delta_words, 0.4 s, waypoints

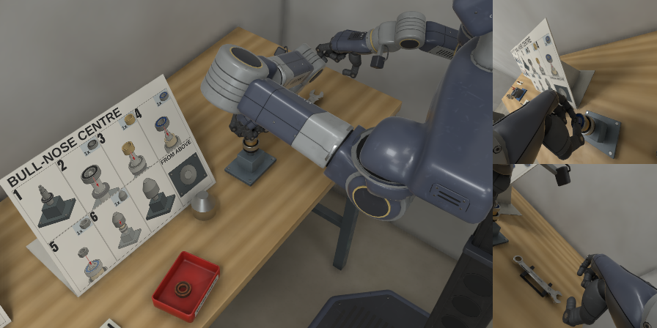R 226 925 1156, -21 96 18, -86 -27 44, 28, tips 16 17 107, 16 77 107, 6 43 74, -10 40 66, -21 39 60. L 12 963 951, 1 100 0, 98 -1 20, 4, tips 19 -33 107, 18 -60 109, 6 -44 65, -10 -41 57, -21 -41 52. Base. Camera 1077, 0 75 67, 100 0 0

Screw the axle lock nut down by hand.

R right 0 close 1t500500500i500500500m500500500r500500500l500500500 L left 2 down 1 away 2 cw 35 close 4t501477485i506524483m500499498r500500500l500499499 B500500500
